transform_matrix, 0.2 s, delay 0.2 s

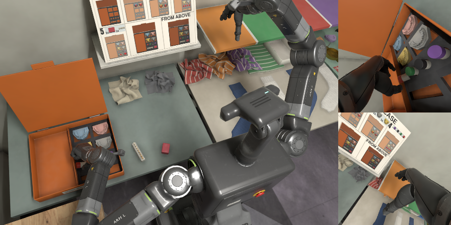R 470 -149 1306, 0 0 -100, 100 0 0, 96, tips 15 -12 123, 21 106 124, 4 106 125, -13 107 122, -28 104 102. L 308 533 871, -8 51 -86, -99 -16 -1, 31, tips 15 -15 125, 15 -79 126, 7 -43 74, -10 -41 66, -21 -39 59. Base. Camera -132 360 1901, 46 -23 -86, -34 -94 7
right matrix: 0.002 1.000 0.000 0.470 1.000 -0.002 0.000 -0.149 0.000 0.000 -1.000 1.306; gripper: 0.096; thumb: 0.015 -0.012 0.123; index: 0.021 0.106 0.124; middle: 0.004 0.106 0.125; ring: -0.013 0.107 0.122; little: -0.028 0.104 0.102
left matrix: 0.141 -0.987 -0.076 0.308 -0.844 -0.160 0.512 0.533 -0.517 -0.008 -0.856 0.871; gripper: 0.031; thumb: 0.015 -0.015 0.125; index: 0.015 -0.079 0.126; middle: 0.007 -0.043 0.074; ring: -0.010 -0.041 0.066; little: -0.021 -0.039 0.059
base: 0.000 0.000 0.000

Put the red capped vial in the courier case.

right matrix: 0.002 1.000 0.001 0.470 1.000 -0.002 -0.001 -0.149 -0.001 0.001 -1.000 1.307
left matrix: 0.108 -0.993 -0.038 0.308 -0.956 -0.114 0.270 0.536 -0.273 0.007 -0.962 0.875; gripper: 0.032; thumb: 0.015 -0.014 0.125; index: 0.014 -0.079 0.126; little: -0.021 -0.039 0.060
